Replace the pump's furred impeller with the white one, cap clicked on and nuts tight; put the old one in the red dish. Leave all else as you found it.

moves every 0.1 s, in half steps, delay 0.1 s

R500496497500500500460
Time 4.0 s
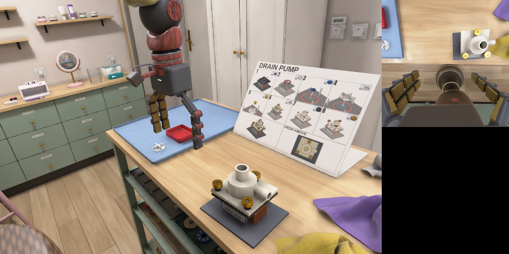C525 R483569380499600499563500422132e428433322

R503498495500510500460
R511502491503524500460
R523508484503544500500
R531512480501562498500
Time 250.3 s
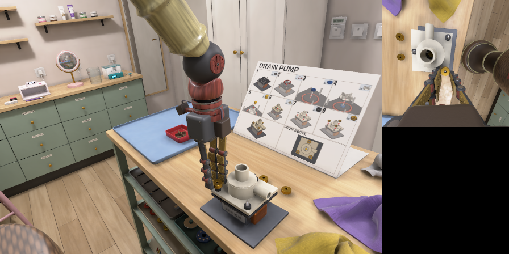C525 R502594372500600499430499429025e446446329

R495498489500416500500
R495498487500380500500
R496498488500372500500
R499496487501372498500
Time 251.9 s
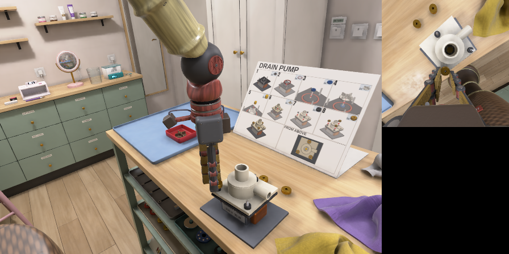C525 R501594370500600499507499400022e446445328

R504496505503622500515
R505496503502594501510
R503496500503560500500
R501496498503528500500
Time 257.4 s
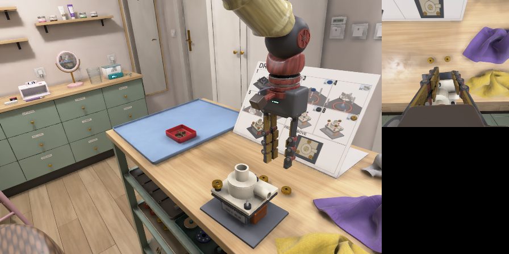C525 R545589379499600500563501423035e470460335

R513578502501482498500
R504558501501492498500
R498528499
R497508498
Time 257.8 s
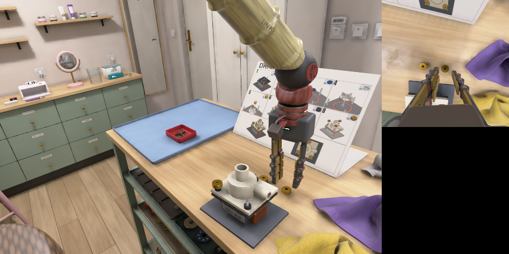C525 R549605380499600500575501434035e477470338

hold
Re510498510
hold
hold
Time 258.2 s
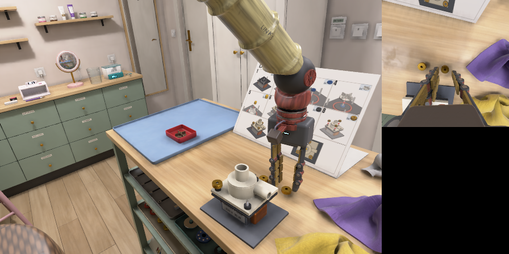C525 R549607379499600500575501434035e478471338

hold
hold
hold
R496496499
hold
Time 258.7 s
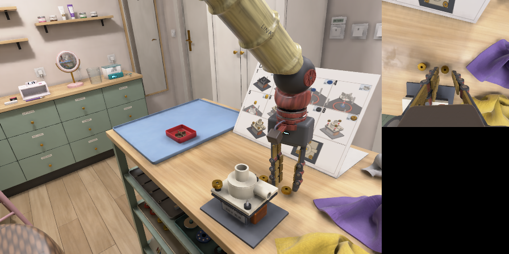C525 R549607380500600500575500434035e478470339

hold
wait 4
R498510499
R500524497
R500530497
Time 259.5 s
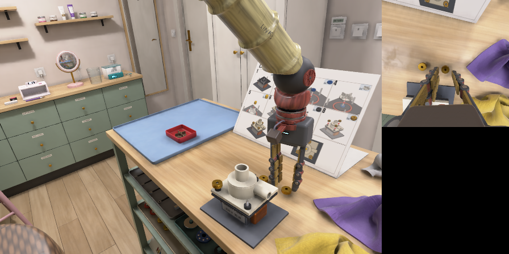C525 R549607380499600500575500434035e478471339

R500520500501500498500
R498508499
R497500498
hold
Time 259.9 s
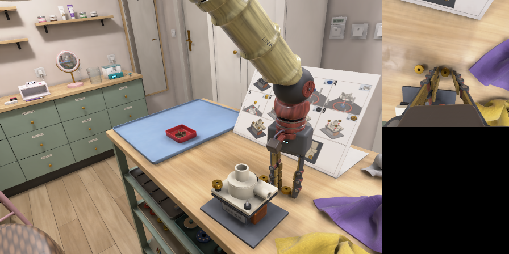C525 R549613380500600500575500434035e479473340

R498496499500500500480
hold
hold
hold
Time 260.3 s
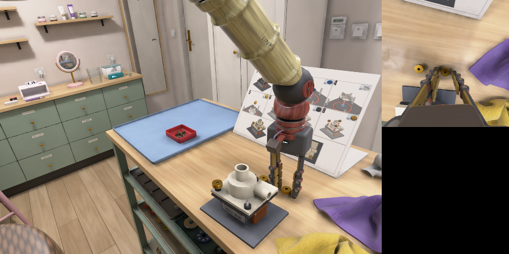C525 R549612380500600500575500434035e479473340

hold
hold
hold
hold
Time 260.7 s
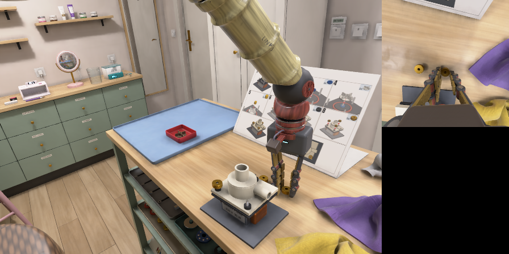C525 R549612380500600500575500434023e479473340

hold
R498496499500500500490
hold
R498490499
